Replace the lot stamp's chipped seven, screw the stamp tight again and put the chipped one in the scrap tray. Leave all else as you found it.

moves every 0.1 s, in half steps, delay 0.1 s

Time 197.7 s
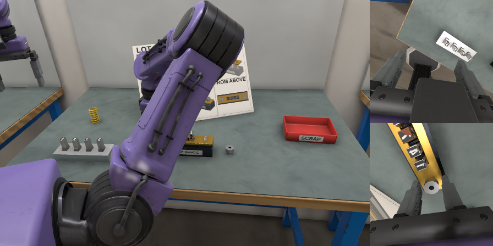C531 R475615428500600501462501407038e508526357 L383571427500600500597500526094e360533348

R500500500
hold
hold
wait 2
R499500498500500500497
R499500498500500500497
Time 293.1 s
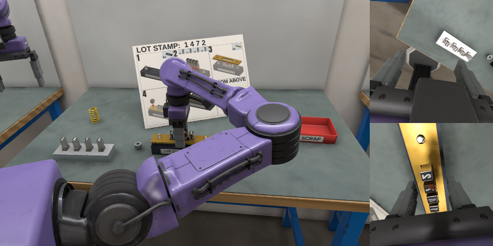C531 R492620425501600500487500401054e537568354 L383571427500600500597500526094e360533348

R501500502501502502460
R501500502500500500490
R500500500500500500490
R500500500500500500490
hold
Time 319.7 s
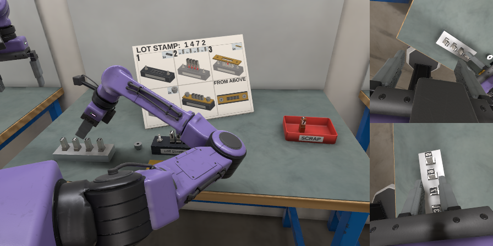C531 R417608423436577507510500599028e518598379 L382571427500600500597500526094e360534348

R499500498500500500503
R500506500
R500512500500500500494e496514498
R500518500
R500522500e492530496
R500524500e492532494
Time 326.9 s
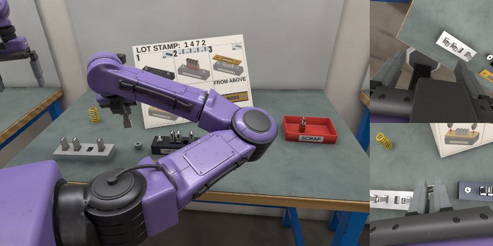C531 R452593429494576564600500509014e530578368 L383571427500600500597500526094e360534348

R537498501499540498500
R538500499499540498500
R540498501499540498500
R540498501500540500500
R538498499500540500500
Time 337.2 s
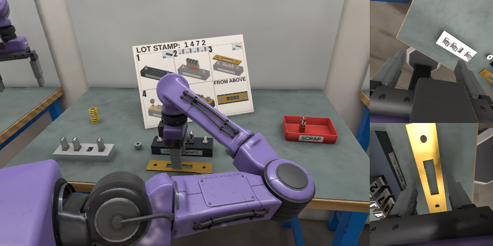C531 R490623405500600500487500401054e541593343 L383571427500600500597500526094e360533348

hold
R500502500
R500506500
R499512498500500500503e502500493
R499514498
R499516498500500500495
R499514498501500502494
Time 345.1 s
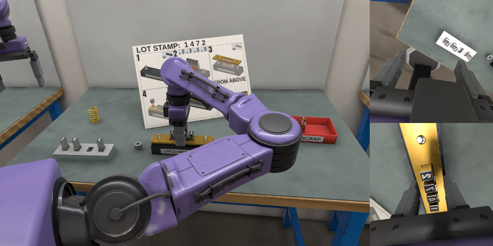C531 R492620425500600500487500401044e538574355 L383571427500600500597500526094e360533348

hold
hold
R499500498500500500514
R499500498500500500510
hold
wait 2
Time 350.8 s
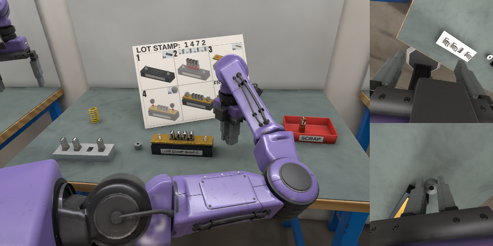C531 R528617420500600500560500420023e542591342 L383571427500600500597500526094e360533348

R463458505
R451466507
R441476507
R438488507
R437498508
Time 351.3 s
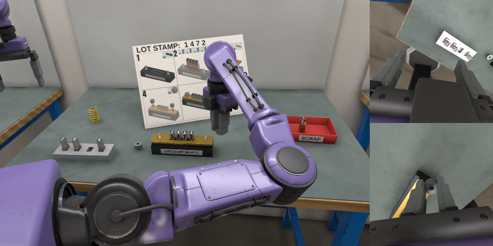C531 R520610421500600500560500420023e541585346 L383571427500600500597500526094e360533348

R442506509
R458512506
R476514502
R492512499
R499506498
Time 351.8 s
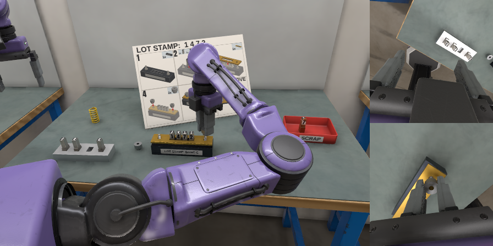C531 R511611423500600500560500420023e541581349 L382571427500600500597500526094e360533348

hold
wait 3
R498500501
R498502501
R498504501502500499500
R499504498
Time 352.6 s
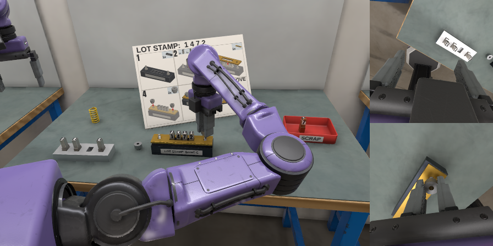C531 R510612423500600500560500420023e541581348 L383571427500600500597500526094e360533348

R499506498
R499506498
R500506500
R500506500
hold
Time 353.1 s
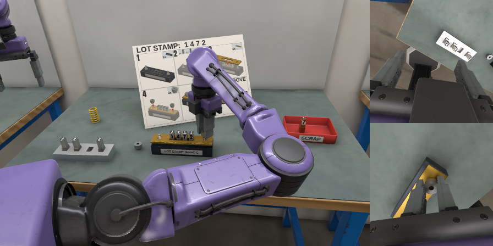C531 R510614423500600500560500420023e541582348 L383571427500600500597500526094e360533348

R500504500
R500504500
R500506500
R500506500
R499506498
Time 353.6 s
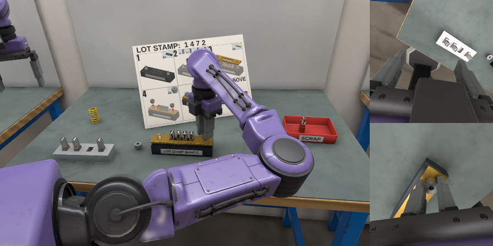C531 R510615423500600500560500420023e541582348 L383571427500600500597500526094e360533348

R500504500
R500506500
R500500500
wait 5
R500500500500506500500
R500500500500520500500
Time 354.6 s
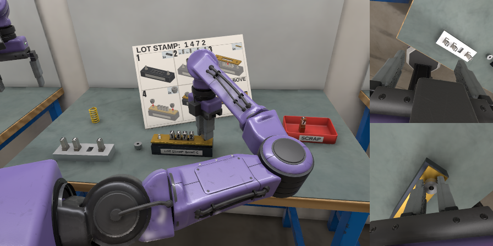C531 R510615423500600500560500420023e541582348 L382571427500600500597500526094e360533348

R500502500500540500500
R500502500500564500500
R500502500500586500500
R500502500500604500500
R500502500500616500500
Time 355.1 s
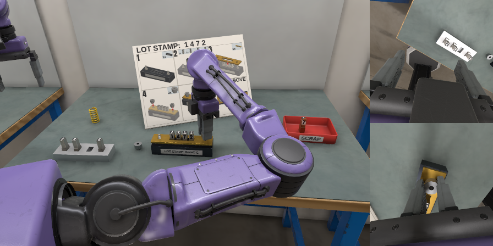C531 R510615423500600500526500403023e541582348 L382571427500600500597500526094e360533348

R500502500500622500500
R500502500500624500500
R500502500500624500500
R500502500500624500500
R500502500500626500500
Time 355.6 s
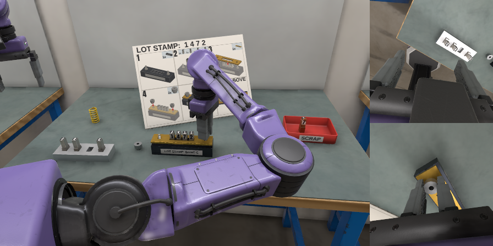C531 R511615423500600500445500416023e541582348 L382571427500600500597500526094e360533348

R500502500500626500500
R500502500500626500500
R500502500500624500500
R500502500500624500500
R500502500500624500500
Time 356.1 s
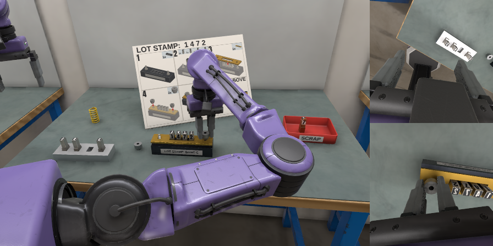C531 R510615422500600500401500488023e541582348 L382571427500600500597500526094e360533348

R500504500500626500500
R500502500500626500500
R500502500500626500500
R500502500500622500500
R500502500500614500500
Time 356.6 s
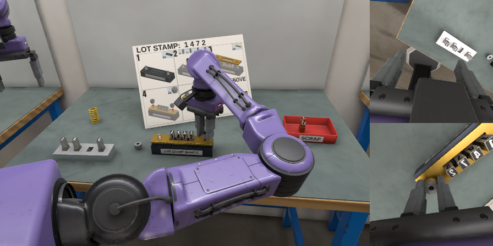C531 R510615422500600500427500569023e541582348 L382571427500600500597500526094e360533348

R500502500500604500500
R500502500500588500500
R500502500500568500500
R500502500500542500500
hold
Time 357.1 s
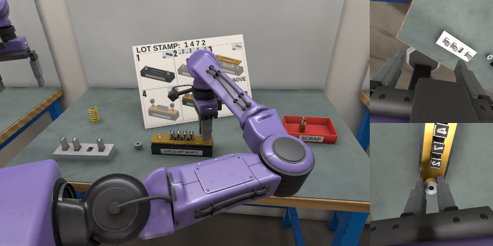C531 R510615423500600500483500599023e541582348 L382571427500600500597500526094e360533348

hold
hold
hold
R500502500500500500506
hold
hold
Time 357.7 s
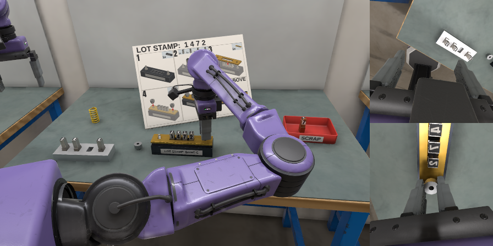C531 R510615423500600500489500599023e541582348 L382571427500600500597500526094e360533348

hold
hold
R500502500500498500500
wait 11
R500500500500500500514
hold
hold
hold
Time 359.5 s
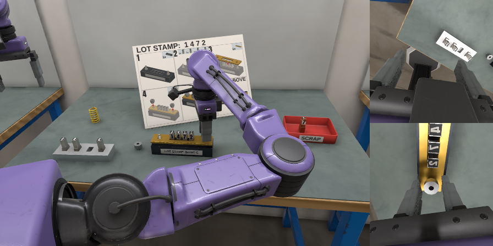C531 R510615423500600500489500599038e541582347 L383571427500600500597500526094e360533348

hold
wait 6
R500500500500490500500
R500500500500466500500
R500500500500442500500
R500500500500426500500
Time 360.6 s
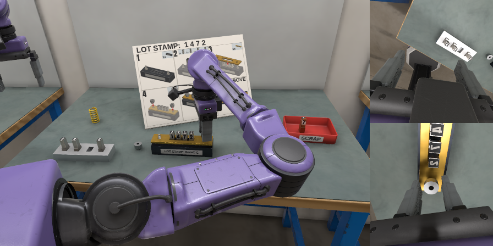C531 R510615423500600500483500599038e541582347 L383571427500600500597500526094e360533348

R499500498500420500500
R499500498500418500500
R499500498500418500500
R500498500500418500500
R500498500500418500500
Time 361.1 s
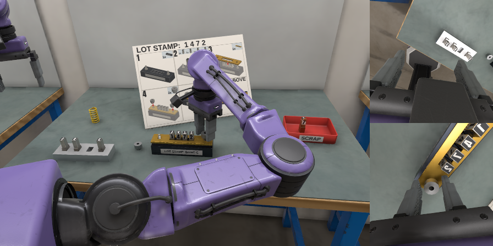C531 R510615422500600500435500576038e541582347 L383571427500600500597500526094e360533348

R500498500500418500500
R500500500500418500500
R500500500500416500500
R500500500500416500500
R500500500500418500500
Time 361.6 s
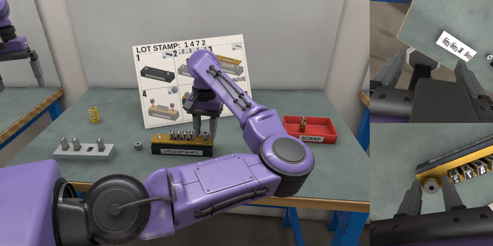C531 R510615422500600500404500528038e541582348 L383571427500600500597500526094e360533348

R499500498500418500500
R499500498500418500500
R499500498500418500500
R500500500502418499500
R498500501502418499500
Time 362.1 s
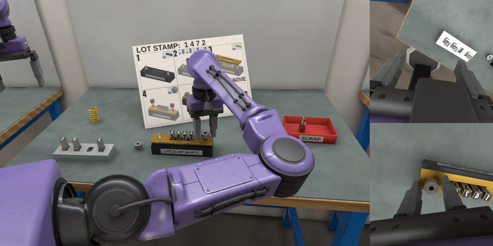C531 R510615422500600500405500470038e541582348 L383571427500600500597500526094e360533348

R498500501500418500500
R498500501500416500500
R500498500500416500500
R500498500500418500500
R502500499500418500500
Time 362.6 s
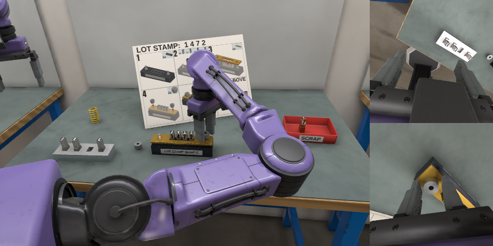C531 R510615423500600500437500422038e541582348 L383571427500600500597500526094e360533348

R500500500500418500500
R500500500500418500500
R500500500502418499500
R500500500502426499500
R499500498500450500500
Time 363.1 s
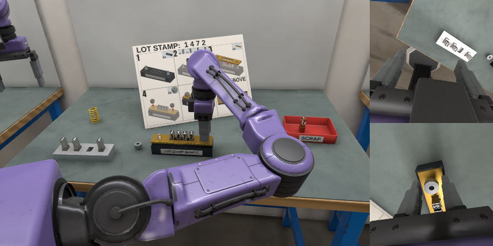C531 R511615423500600500489500401038e541582348 L383571427500600500597500526094e360533348

hold
hold
hold
hold
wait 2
R500498500500500500497
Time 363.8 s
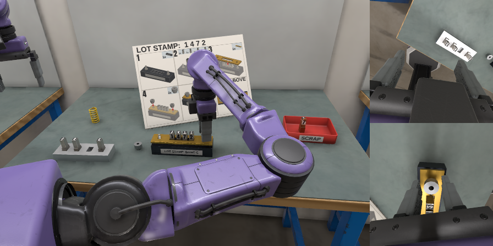C531 R510615423500600500511500401038e541582348 L383571427500600500597500526094e360533348

R500498500500500500497
R500500500500500500497
R500500500
R500500500502500499497
hold
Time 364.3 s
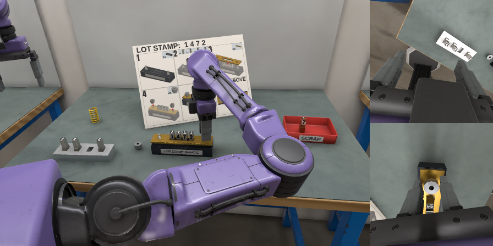C531 R510615423500600500511500401032e541582348 L383571427500600500597500526094e360533348

R500500500500500500497
hold
R500500500500500500497
hold
R500500500500500500497
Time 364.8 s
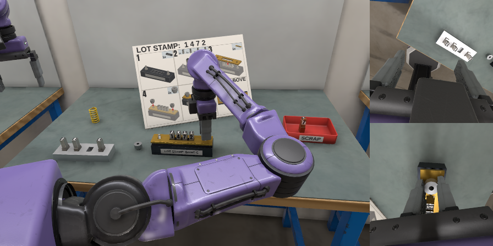C531 R511615423500600500511500401024e541582348 L383571427500600500597500526094e360533348

hold
R500500500500500500497
R500500500500500500497
R500500500500500500497
R500500500500500500497
R500500500500500500497
R500500500500500500497
R500500500500500500497
R500500500500500500497
R500500500500500500497
R500500500500500500497
R500500500500500500497
R500500500500500500497
R500500500500500500497
R500500500500500500497
R500500500500500500497
R500500500500500500497
R500500500500500500497
R500500500500500500497
R500500500500500500497
R500500500500500500497
R500500500500500500497
R500500500500500500497
R500500500500510500497
R500500500500524500497
R500500500500534500497
R500500500500540500497
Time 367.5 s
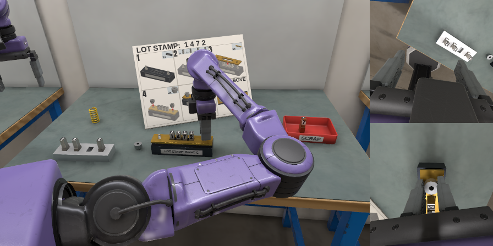C531 R511615423500600500504500400024e541582348 L382571427500600500597500526094e360533348

R500500500500540500497
R500500500500542500497
R500500500500542500497
R500500500500542500497
R500500500500540500497
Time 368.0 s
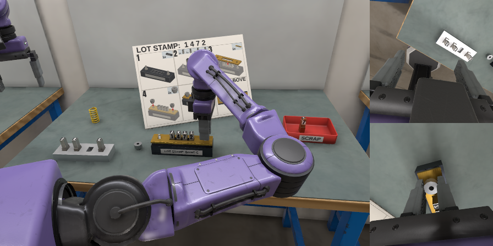C531 R511615423500600500476500403024e541582348 L382571427500600500597500526094e360533348

R500500500500540500500
R500500500500540500500
R500500500500542500500
R500500500500542500500
R500500500500542500500
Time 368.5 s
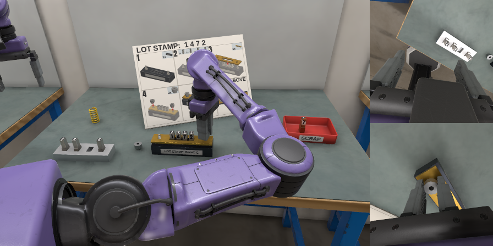C531 R511615423500600500449500414024e541582348 L382571427500600500597500526094e360533348

R500500500500542500500
R500500500500540500500
R500500500500540500500
R500500500500540500500
R500500500500532500500
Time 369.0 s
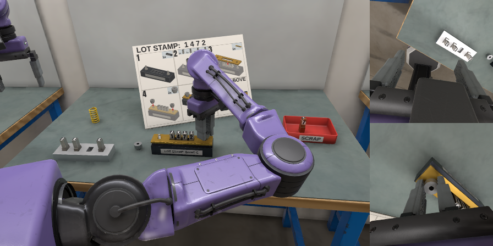C531 R511615423500600500427500432024e541582348 L382571427500600500597500526094e360533348

hold
hold
hold
hold
R500500500500502500500
R500500500500522500500
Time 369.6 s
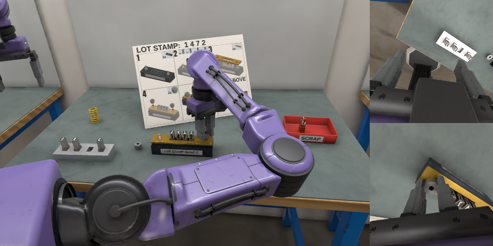C531 R511615422500600500420500441024e541582348 L382571427500600500597500526094e360533348

R500500500500550500500
R500500500500574500500
R500500500500586500500
R500500500500590500497
R500500500500590500497
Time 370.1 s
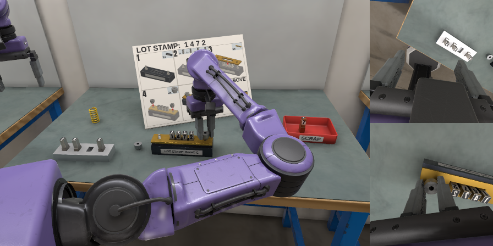C531 R510615422500600500403500477024e541582348 L382571427500600500597500526094e360533348

R500500500500592500497
R500500500500592500497
R500500500500592500497
R500500500500590500497
R500500500500590500497
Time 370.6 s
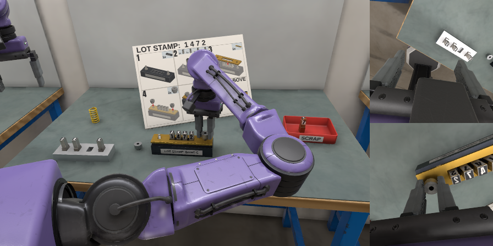C531 R510615422500600500408500539024e541582348 L382571427500600500597500526094e360533348

R500500500500590500497
R500500500500592500497
R500500500500592500497
R500500500500590500497
R500500500500568500500
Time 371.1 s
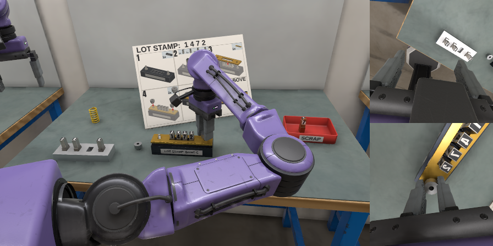C531 R510615422500600500450500586024e541582348 L382571427500600500597500526094e360533348

R500500500500540500500
hold
hold
hold
hold
R500500500500500500514
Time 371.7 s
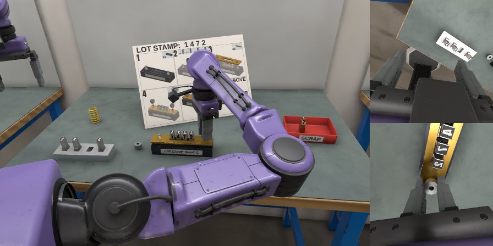C531 R510615423500600500472500596024e541582348 L382571427500600500597500526094e360533348

hold
hold
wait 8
R500500500500490500500
R500500500500466500500
R500500500500442500500
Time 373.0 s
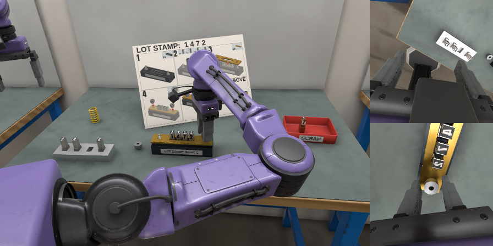C531 R510615423500600500471500596038e541582348 L383571427500600500597500526094e360533348

R499498498500426500500
R499498498500420500500
R499498498500418500500
R500500500500418500500
R500500500500418500500
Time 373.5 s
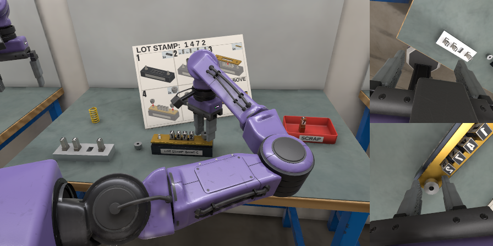C531 R510615422500600500430500572038e541582348 L383571427500600500597500526094e360533348

R500500500500418500500
R500500500500418500500
R500500500500418500500
R500500500500418500500
R500500500500418500500
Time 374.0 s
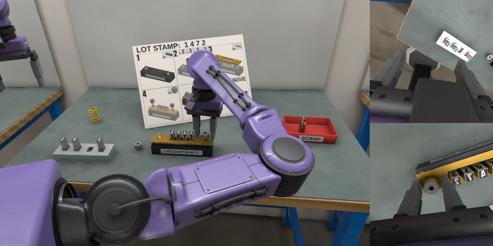C531 R510615422500600499402500522038e541582348 L383571427500600500597500526094e360533348

R500500500500416500500
R500498500500416500500
R500498500500416500500
R500500500500418500500
R500500500500418500500
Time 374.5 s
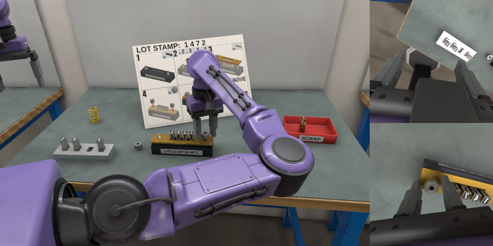C531 R511615423500600499407500464038e541582348 L383571427500600500597500526094e360533348

R500500500502418499500
R499500498502418499500
R499500498500418500500
R499500498500418500500
R500500500500418500500
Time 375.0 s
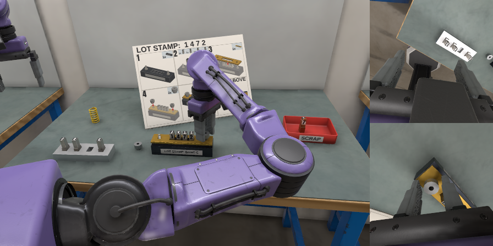C531 R511615422501600500441500419038e541582348 L383571427500600500597500526094e360533348

R500500500500418500500
R500500500500418500500
R500498500500418500500
R498498501500416500500
R498498501500426500500
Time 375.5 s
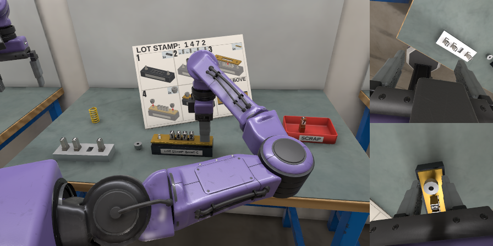C531 R511615423500600500495500400038e541582348 L383571427500600500597500526094e360533348

R500500500500450500500
hold
hold
hold
hold
